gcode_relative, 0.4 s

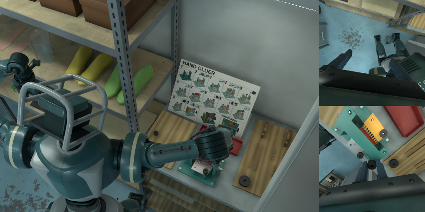R 209 -525 161, 0 0 -100, 63 -77 0, 25. L 229 221 432, 0 0 -100, -34 -94 0, 110. Base. Camera -504 -402 1421, 61 11 -79, 14 -99 -2

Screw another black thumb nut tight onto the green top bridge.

T1 G91 G1 X0.0 Y0.0 Z0.0 A-0.1 B0.1 C-0.2 S39.5
